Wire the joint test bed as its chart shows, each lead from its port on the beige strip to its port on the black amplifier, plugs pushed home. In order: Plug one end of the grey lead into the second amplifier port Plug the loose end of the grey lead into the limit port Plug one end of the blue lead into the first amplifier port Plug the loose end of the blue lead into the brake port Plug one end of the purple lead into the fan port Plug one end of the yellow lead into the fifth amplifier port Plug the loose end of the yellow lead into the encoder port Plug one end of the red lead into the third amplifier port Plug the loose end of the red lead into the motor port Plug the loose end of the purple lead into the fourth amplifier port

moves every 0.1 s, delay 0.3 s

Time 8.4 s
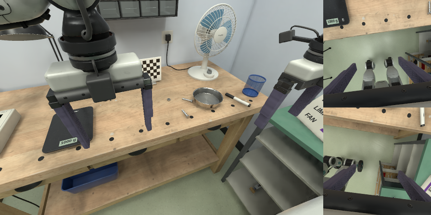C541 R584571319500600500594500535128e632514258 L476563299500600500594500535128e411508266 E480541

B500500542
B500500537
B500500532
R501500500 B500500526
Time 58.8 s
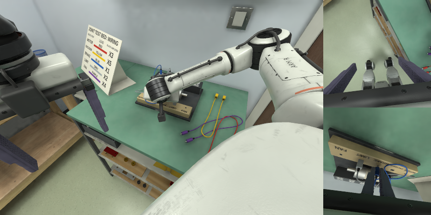C544 R503607377509571570401500513013e568533339 L453564287500600500576500565128e403507233 E460544

R500512500
R500512500
R501512500e498499500
R501515500e498501500
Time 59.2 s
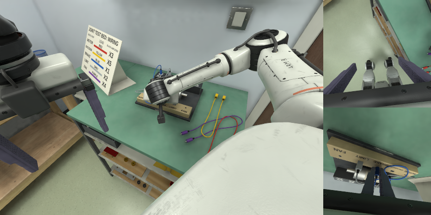C544 R503608377509570571401500513013e567534339 L453564287500600500576500565128e403507233 E460544

R500502501498500500500e503503500
hold
hold
hold
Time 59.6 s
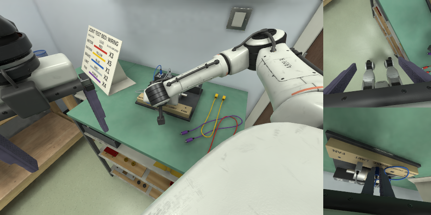C544 R503608378509569572401499513013e566534340 L453564287500600500576500565128e403507233 E460544

hold
hold
R500501500500500500500
hold
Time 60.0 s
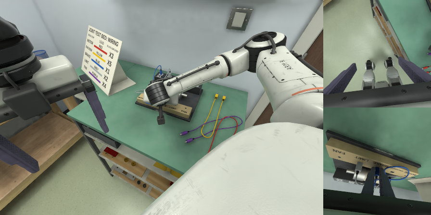C544 R503609377509570571401500513013e567535339 L453565287500600500576500565128e403507233 E460544

hold
hold
R500500500
hold
hold
hold
R500500500500500500515
R500500500500500500508
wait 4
R500499499
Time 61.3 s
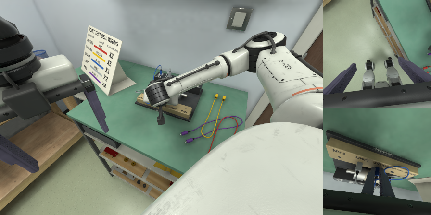C544 R503609377509570571401500513021e567535339 L453565287500600500576500565128e403507233 E460544

R499492492499500500500
R499483485498500500507
R499475481499500500500
R498470480
R499469482497501502500
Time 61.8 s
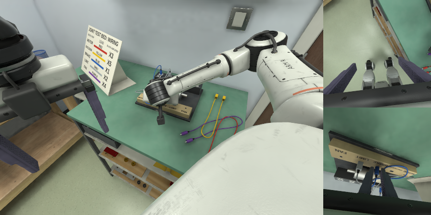C544 R503605373509571570401500513021e567534339 L453565287500600500576500565128e403507233 E460544

R501472484493504505500
R507487486487508510500
R512503487481512515500
R515511487478514517500
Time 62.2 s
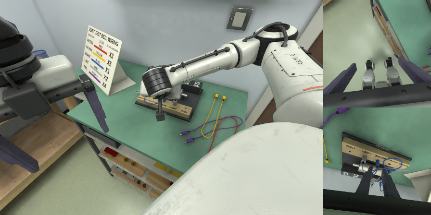C544 R503592365507575566401496515028e570529338 L453565287500600500576500565128e403507233 E460544

R517513486477514518500
R519513486477513518500
R521512485477513517500
R521509485477513517500
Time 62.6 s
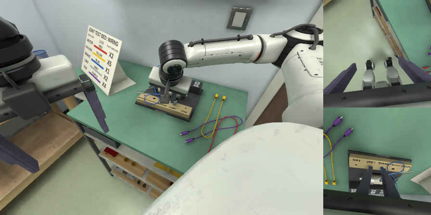C544 R509595359497592539410481538028e587532331 L453565287500600500576500565128e403507232 E460544

R521506485477513517500
R522505483477514516500
R522503483477514516500
R522502482477514517500e524508467
